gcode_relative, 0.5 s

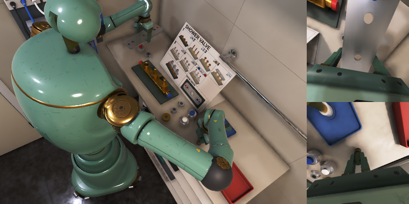R 365 -428 852, 0 0 -100, -50 -87 0, 15. L 615 251 909, 0 0 -100, 0 100 0, 84. Base. Camera -110 -510 1762, 42 36 -84, 71 -70 6

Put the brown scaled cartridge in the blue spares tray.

T1 G91 G1 X0.1 Y-0.2 Z-0.6 A0.0 B0.1 C0.0 S38.1
T2 G91 G1 X0.0 Y0.0 Z0.0 A0.0 B0.0 C0.0 S73.4
